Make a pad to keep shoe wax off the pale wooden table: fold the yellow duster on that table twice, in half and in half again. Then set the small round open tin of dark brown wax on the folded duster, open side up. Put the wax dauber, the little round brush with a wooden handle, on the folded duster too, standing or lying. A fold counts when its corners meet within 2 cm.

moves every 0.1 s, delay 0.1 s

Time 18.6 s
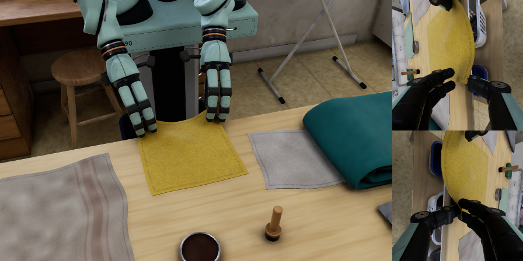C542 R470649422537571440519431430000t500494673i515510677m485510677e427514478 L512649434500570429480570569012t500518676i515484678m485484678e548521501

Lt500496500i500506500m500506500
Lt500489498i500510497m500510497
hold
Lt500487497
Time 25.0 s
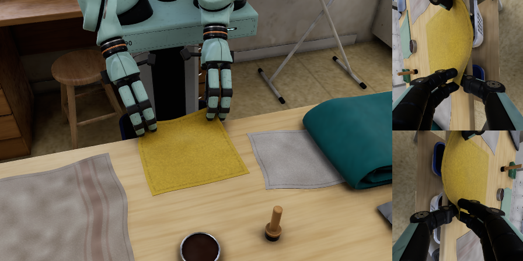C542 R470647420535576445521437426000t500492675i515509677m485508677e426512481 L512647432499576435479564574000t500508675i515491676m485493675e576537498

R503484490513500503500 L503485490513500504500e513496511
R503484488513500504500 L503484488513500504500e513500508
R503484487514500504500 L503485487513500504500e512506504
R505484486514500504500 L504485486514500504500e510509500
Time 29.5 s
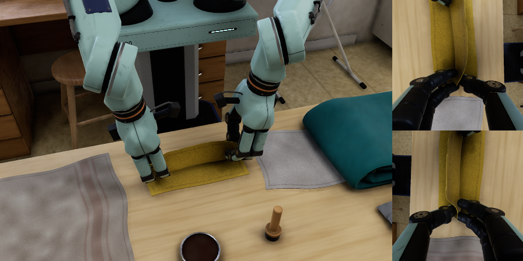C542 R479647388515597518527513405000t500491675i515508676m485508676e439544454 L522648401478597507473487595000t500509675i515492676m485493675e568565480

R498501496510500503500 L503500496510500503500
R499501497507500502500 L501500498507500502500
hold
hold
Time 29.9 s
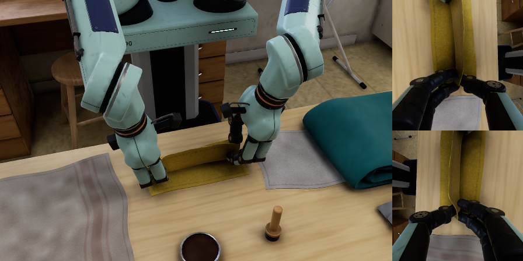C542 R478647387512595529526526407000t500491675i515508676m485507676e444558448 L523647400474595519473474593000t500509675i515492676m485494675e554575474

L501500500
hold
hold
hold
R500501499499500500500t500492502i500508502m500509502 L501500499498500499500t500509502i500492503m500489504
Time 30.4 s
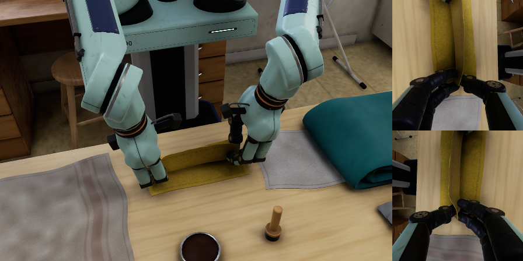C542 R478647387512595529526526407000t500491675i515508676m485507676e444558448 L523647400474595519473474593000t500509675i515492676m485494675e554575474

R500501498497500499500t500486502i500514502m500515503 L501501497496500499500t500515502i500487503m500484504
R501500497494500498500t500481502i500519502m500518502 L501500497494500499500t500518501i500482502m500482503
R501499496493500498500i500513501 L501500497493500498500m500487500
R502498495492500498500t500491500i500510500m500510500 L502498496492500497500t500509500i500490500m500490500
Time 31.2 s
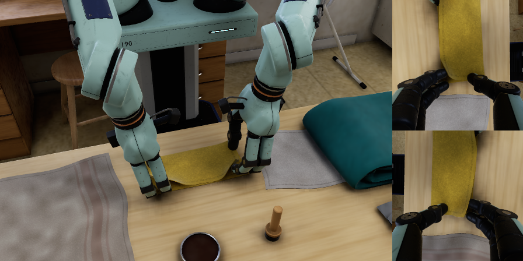C542 R479647384516598514527509404043t500466677i515532678m485532678e440548452 L524647397479598504473491596043t500534677i515468678m485468679e564568478

R502497493493500498500t500489500i500511500m500511500 L501497492494500499500t500511500i500489500m500489500
R503497492 L503497492496500499500
R502496492 L503497492
R502495492499500500500 L502495492
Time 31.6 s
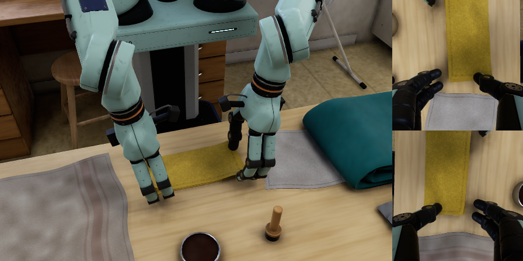C542 R480646380519598506528501404070t500453677i515545678m485545678e439546453 L525646393482598495473500596070t500547677i515455678m485455678e566566479

R502489493 L502489493
R501480497 L501477497
R501473499500499500500 L501470502
R502477502500495501500 L506473515
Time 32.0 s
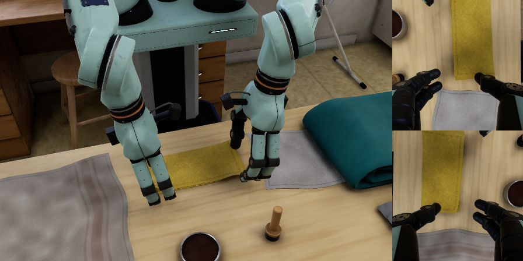C542 R481640377519598505528500404071t500452677i515546678m485546678e439544454 L526639391482598495473500596072t500548677i515454678m485454678e563563480

R504485504499490501500 L511482528e532476520
R507492507498485501500 L516488536
R509496508498480501500 L517490541
R509498510498477502500 L518490545
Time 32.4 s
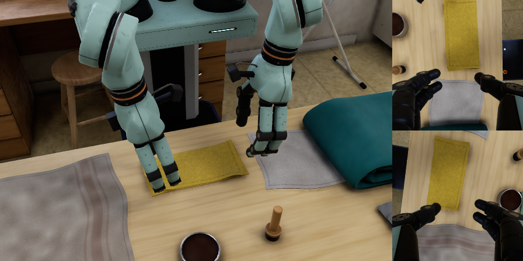C542 R482634379517598506540499408071t500452677i515546678m485546678e440542455 L530633400482598494473500596072t500548677i515454678m485454678e574554487

R510499510497475502500 L519491549
R511499511497474502500 L519492551e535477540
R511498511497474502500 L515494553e531479540
R511498511497474501500 L511498554e525479540
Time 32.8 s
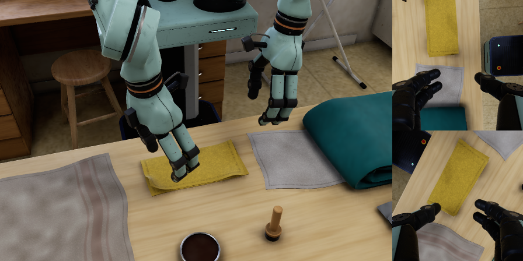C542 R486634383512599507570497429071t500452677i515546678m485546678e442541456 L538629421482598494473501596072t500548677i515454678m485454678e590543503

R510499511497473501500 L507501555e521480540
R510499511497473502500 L504503555
R511499511497474502500 L503503553
R511498511496474502500 L503503549
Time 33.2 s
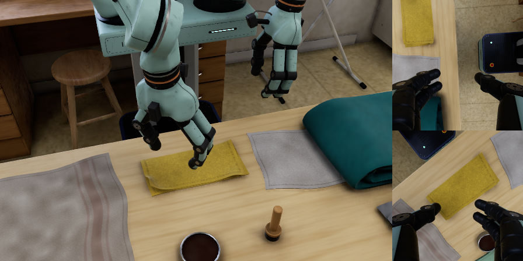C542 R491633388507600506592496462071t500452677i515546678m485546678e444539458 L541629444482598494473501596072t500548677i515454678m485454678e599534520

R510499511496474502500 L502502540
R510499511497474502500 L501502528e506493520
R510499510498475501500 L501501513
R510499509498477501500
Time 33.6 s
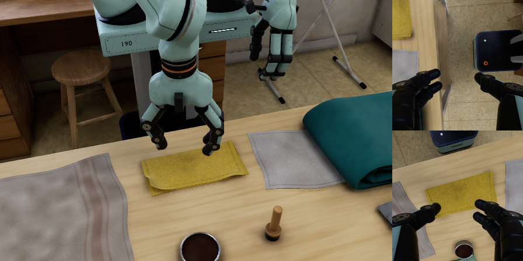C542 R495633392502600503600498500071t500452677i515546678m485546678e446536460 L542630461482598494473501596072t500548677i515454678m485454678e602527532

R508499507498482501500 L500500500
R505499506498488501500
hold
R500500501500498500500
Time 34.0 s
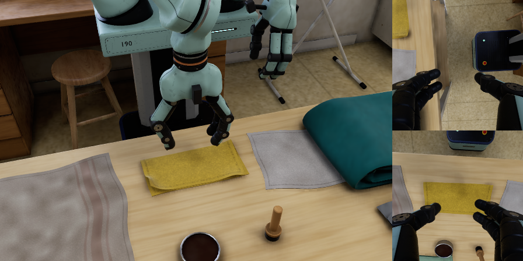C542 R499632395500600500596500528071t500452677i515546678m485546678e446534462 L543630462482598495473500596072t500548677i515454678m485454678e602527533

hold
hold
R501512499
R502524498
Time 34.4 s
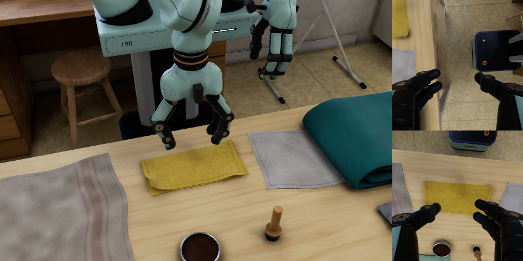C542 R499632396500600500596500529071t500452677i515546678m485546678e446534462 L543630462482598495473500596072t500548677i515454678m485454678e602527533

R502531497
R502528497
R501523499
R500517499
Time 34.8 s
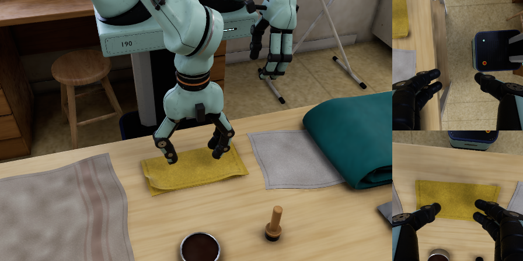C542 R499644395500600501596500529071t500452677i515546678m485546678e448540458 L543630462482598495473500596072t500548677i515454678m485454678e602527533

R500514500
R500511500
R500507500
R499504500t500500499m500501500
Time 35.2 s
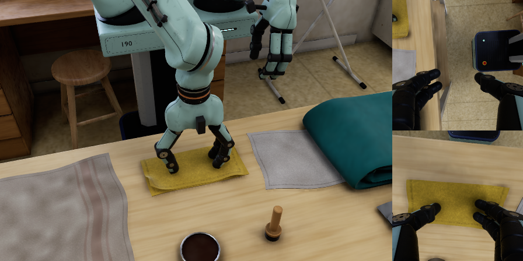C542 R500650395500600500596500529071t500452677i515546678m485545678e449542457 L543630462482598495473500596072t500548677i515454678m485454678e602527533

hold
Rm500502500
R499503500500501501500
R499504501500505501500
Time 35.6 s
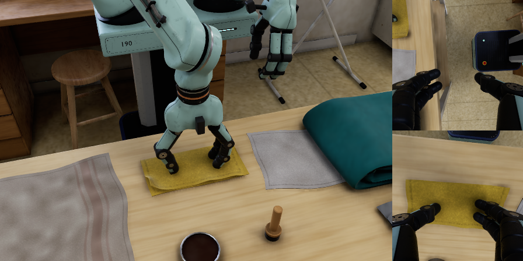C542 R500650394500600500596500529072t500452676i515546678m485546677e448542457 L543630462482598495473500596072t500548677i515454678m485454678e602527533

R498504503500511501500t500499500m500501501
R497504504500515501500i500501499
R497504505500518501500
R497503506501520501500
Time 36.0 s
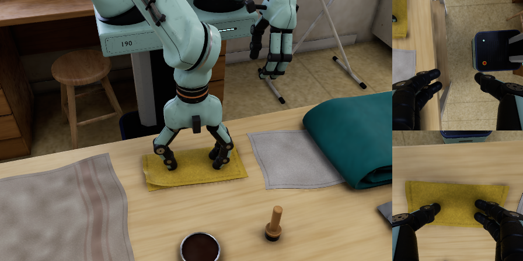C542 R499650396500600499599500513073t500452676i515546678m485548678e449541458 L543630462482598495473500596072t500548677i515454678m485454678e602527533

R496503506501521501500
R496503506501520500500m500498501
R496503506500520500500i500500501m500497501
R496504506500520501500t500499501
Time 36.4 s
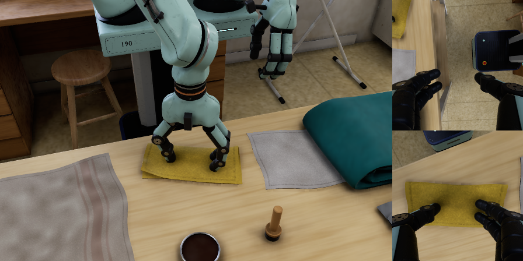C542 R498650398501600500599499484073t500452676i515547677m485549678e449539459 L543630462482598495473500596072t500548677i515454678m485454678e602527533

R496504507501520501500t500499501m500496500
R496504507501520501500
R496504506501521501500
R496504507501521500500m500496500
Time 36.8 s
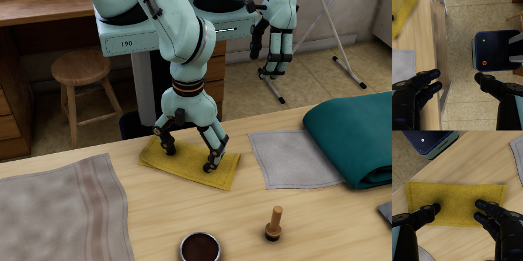C542 R497650400500600499588500453073t500452677i515547678m485547679e451535462 L543630462482598495473500596072t500548677i515454678m485454678e602527533

R496504507501520500500
R496504506501520500500m500496499
R496504507501520500500m500497499
R496504507501520500500
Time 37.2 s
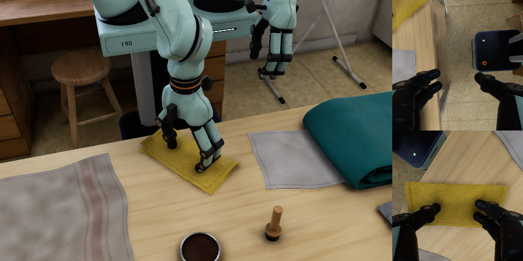C542 R495650403500600500572500430072t500452677i515546678m485546678e451533464 L543630462482598495473500596072t500548677i515454678m485454678e602527533

R496504507500520500500
R497504507500521500500
R497504507501520500500i500500499m500499500
R497504506501519500500
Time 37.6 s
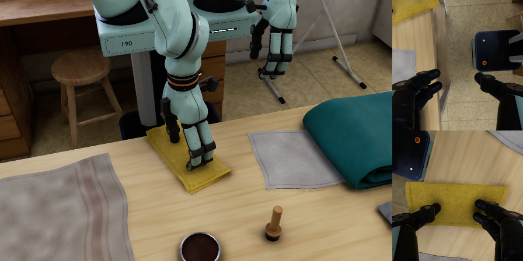C542 R494650405500600500552500414071t500452677i515546678m485545678e452531466 L543630462482598495473500596072t500548677i515454678m485454678e602527533

R496504506500518500500i500501500
R497504506500515500500m500499500
R499504504500511500500m500500501
R499504502500506500500
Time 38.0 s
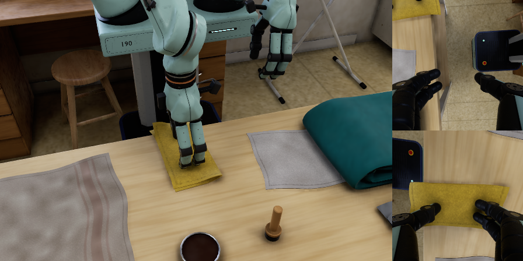C542 R493650407500600500531500405071t500453677i515546678m485546678e454529468 L543630462482598495473500596072t500548677i515454678m485454678e602527533

hold
hold
hold
hold
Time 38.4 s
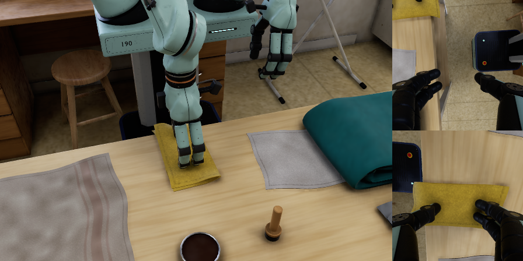C542 R493650407500600500528500404072t500452677i515547678m485546678e454529468 L543630462482598495473500596072t500548677i515454678m485454678e602527533

R499504501t500498500
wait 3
R500504500
R500504498m500500499
R501504496
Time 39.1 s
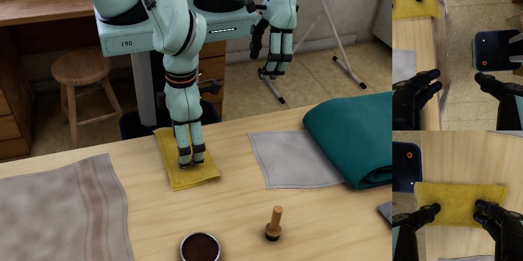C542 R493650407500600499528499404072t500451676i515546678m485546678e454529468 L543630462482598495473500596072t500548677i515454678m485454678e602527533

R501503496i500501501m500501500
R501502497t500501500
R500501498t500502500m500502501
Ri500503501
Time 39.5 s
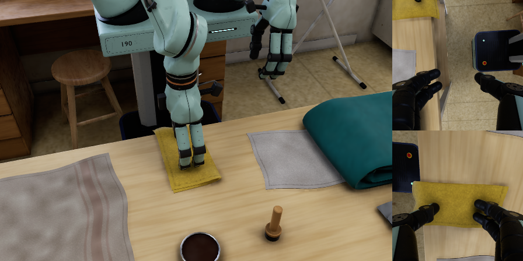C542 R494650405500600500528500404073t500450677i515545678m485545678e454530467 L543630462482598495473500596072t500548677i515454678m485454678e602527533

Rt500502500
Rt500502500i500503500m500502500
Rt500502500i500503500
Rt500502500
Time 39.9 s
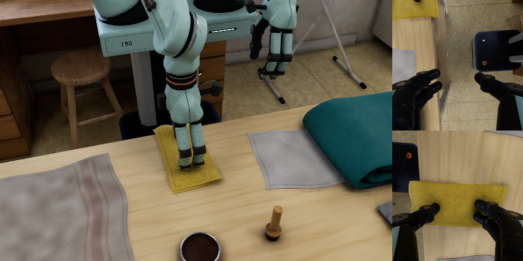C542 R494650405500600500528499404073t500451677i515546678m485547678e454530467 L543630462482598495473500596072t500548677i515454678m485454678e602527533

R500501500t500502500i500503500
hold
hold
Rm500500501
hold
Ri500501500
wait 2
R500496500
R500490500i500501500
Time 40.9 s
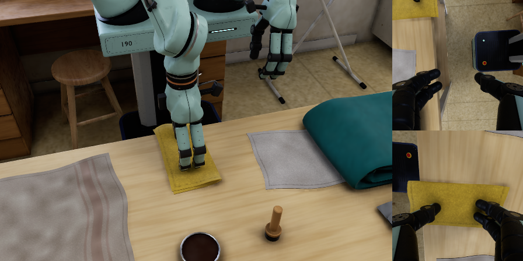C542 R494649405500600500528500404073t500453677i515548678m485547679e455530468 L543630462482598495473500596072t500548677i515454678m485454678e602527533

R500483500i500499500m500499500
R499480501499500500500t500499500m500499499
R497486510494500499500
R495493519489500497500i500499500
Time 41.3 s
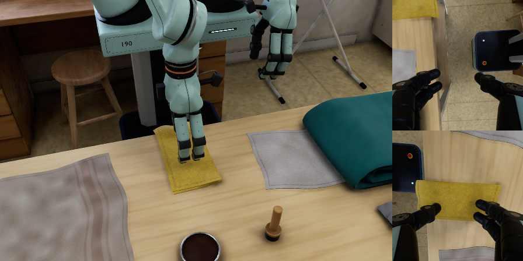C542 R493643406500600498527498404072t500453677i515548678m485546678e453527470 L543630462482598495473500596072t500548677i515454678m485454678e602527533

R494497525485500496500e487468530
R493497525484500495500e489469532
R494498525484500495500e498473535
R494498522487500496500
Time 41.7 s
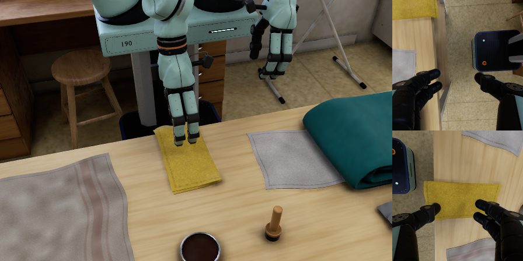C542 R491642415507597476527475407072t500452677i515547678m485546678e449514482 L543630462482598495473500596072t500548677i515454678m485454678e602527533

R496498518489500497500
R496499515490500498500
R497500515491500498500
R497501516491500497500
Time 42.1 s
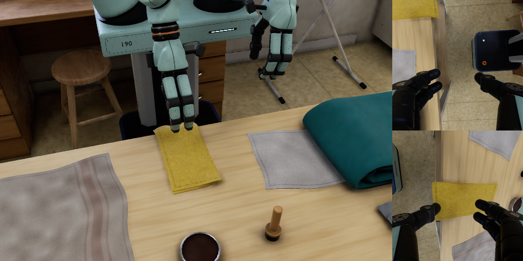C542 R489641423512591459525458413072t500452677i515547678m485546678e457506498 L543630462482598495473500596072t500548677i515454678m485454678e602527533

R496505516490500497500
R496508516489500497500
R497512513488501497500e558520532
R498523508489501498500e554530513
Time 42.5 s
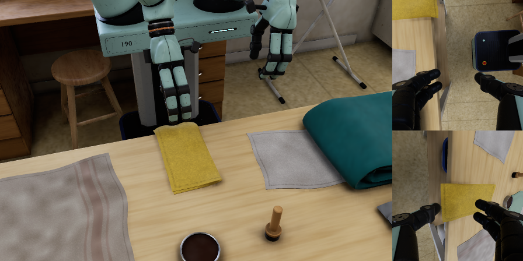C542 R488643429516584448523446419072t500452677i515547678m485546678e472508509 L543630462482598495473500596072t500548677i515454678m485454678e602527533

R498531501491500498500e546535494
R500528493494500499500e532531486
R503518487497500499500e518522485
R506508482
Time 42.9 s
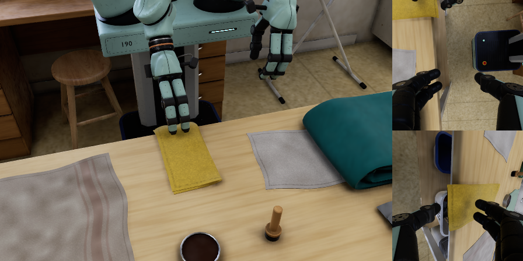C542 R488654428517577439521436426072t500452677i515547678m485546678e491521510 L543630462482598495473500596072t500548677i515454678m485454678e602527533

R505502482
R503500489
R501499497
hold
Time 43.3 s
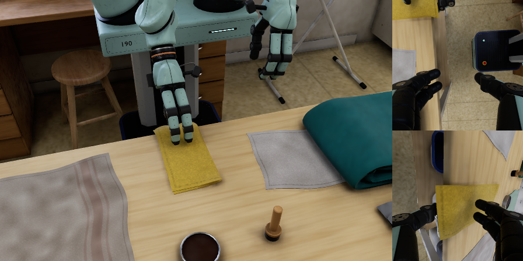C542 R489655422518577439521436426072t500452677i515547678m485546678e491524505 L543630462482598495473500596072t500548677i515454678m485454678e602527533

hold
R500497502t500502500i500498500m500498500
R500493504t500506500i500494500m500494500
R499490504t500509500i500491500m500491500
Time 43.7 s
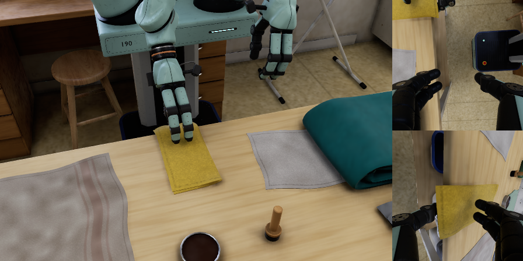C542 R490654423518577439521436426071t500453677i515546678m485546678e491523505 L543630462482598495473500596072t500548677i515454678m485454678e602527533

R499490504t500511500i500489500m500489500
R499490504t500503500i500498500m500498500
R499490504t500511498i500492499m500492499
R499490502t500502500i500498500m500498500
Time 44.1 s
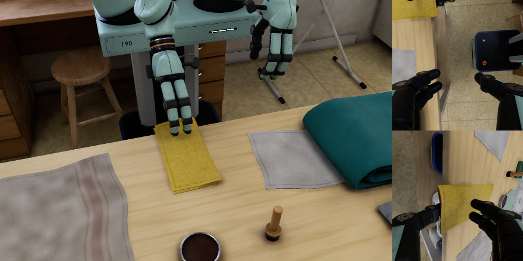C542 R489650424518577439521436426053t500462677i515538678m485537678e488519509 L543630462482598495473500596072t500548677i515454678m485454678e602527533

R500491500i500498500m500499500
R500494499t500509498i500492498m500493499
Rt500501500i500499500m500499500
Rt500503500i500497500m500498500
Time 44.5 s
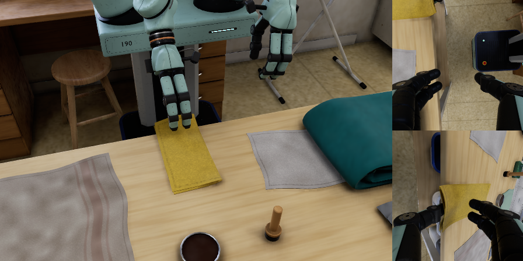C542 R489647425518577439521436426040t500470676i515531677m485532677e486516510 L543630462482598495473500596072t500548677i515454678m485454678e602527533

Rt500495501i500502501m500502501
hold
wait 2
R500501501t500502500i500498500m500498500
R499502502t500505500i500495500m500494500
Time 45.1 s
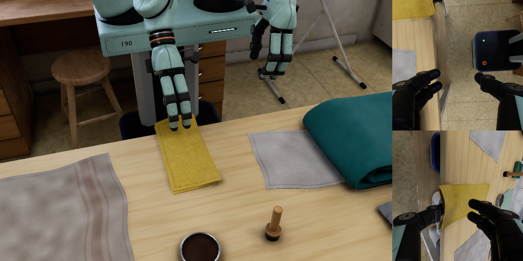C542 R489647424518577439521436426044t500466676i515532678m485533678e486516511 L543630462482598495473500596072t500548677i515454678m485454678e602527533

R499502502t500509500i500491500m500491500
R500502501t500510500i500489500m500489500
R500502501t500511500i500489500m500489500
R499502501t500503499i500498499m500497499
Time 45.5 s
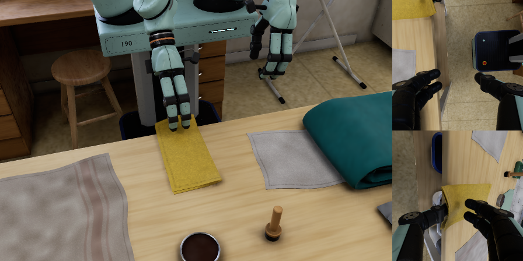C542 R489648425518577439521436426025t500476676i515523678m485523678e486517510 L543630462482598495473500596072t500548677i515454678m485454678e602527533

R499502501t500509497i500493498m500492498
R499502501t500505499i500496499m500496499
R499502502
R500501502499500500500i500499500
